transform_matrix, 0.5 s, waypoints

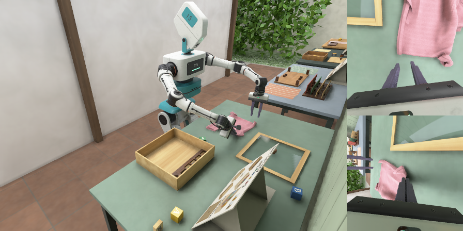R 578 -127 29, 2 72 -69, 1 -69 -72, 2. L 595 157 61, 1 0 -100, -98 -19 0, 39. Base. Camera 1051 -1226 801, -60 64 -48, 74 67 -3
right matrix: 1.000 0.009 0.025 0.578 -0.012 -0.692 0.722 -0.127 0.024 -0.722 -0.691 0.029; gripper: 0.002
left matrix: 0.193 -0.981 0.005 0.595 -0.981 -0.193 0.000 0.157 0.001 -0.005 -1.000 0.061; gripper: 0.039
base: 0.000 0.000 0.000

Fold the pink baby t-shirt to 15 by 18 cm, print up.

right matrix: 1.000 0.008 0.025 0.578 -0.012 -0.692 0.722 -0.127 0.023 -0.722 -0.692 0.029; gripper: 0.000
left matrix: 0.498 -0.867 -0.003 0.552 -0.867 -0.498 0.005 0.154 -0.006 0.000 -1.000 0.084; gripper: 0.040
